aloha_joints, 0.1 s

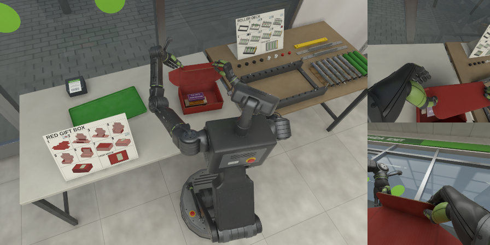R joints 33 26 -35 94 22 14 27, 599 -49 271, 71 69 -12, 16 0 99, 0, tips 15 40 123, 21 52 126, 2 51 124, -13 49 123, -28 49 109. L joints 74 22 -28 56 67 -92 50, 642 159 268, -23 -75 -63, -88 -12 46, 51, tips 15 -14 124, 21 -79 125, 4 -80 125, -12 -80 122, -28 -82 109. Torso joints 376. Base. Camera -475 363 1319, 54 -12 -83, -18 -98 2
[1.298, 0.390, -0.486, 0.971, 1.164, -1.609, 0.881, 0.53, 0.015, -0.014, 0.124, 0.021, -0.079, 0.125, 0.004, -0.080, 0.125, -0.012, -0.080, 0.122, -0.028, -0.082, 0.109, 0.577, 0.453, -0.613, 1.646, 0.390, 0.242, 0.466, 0.00, 0.015, 0.040, 0.123, 0.021, 0.052, 0.126, 0.002, 0.051, 0.124, -0.013, 0.049, 0.123, -0.028, 0.049, 0.109, 0.376, 0.000, 0.000, 0.000]

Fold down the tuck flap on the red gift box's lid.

[1.277, 0.364, -0.494, 1.018, 1.144, -1.591, 0.936, 0.53, 0.015, -0.014, 0.124, 0.021, -0.079, 0.125, 0.004, -0.080, 0.125, -0.012, -0.080, 0.122, -0.028, -0.082, 0.109, 0.573, 0.451, -0.615, 1.640, 0.391, 0.236, 0.466, 0.00, 0.018, 0.073, 0.105, 0.019, 0.027, 0.114, 0.005, 0.040, 0.118, -0.011, 0.041, 0.119, -0.028, 0.050, 0.109, 0.375, 0.000, 0.000, 0.000]
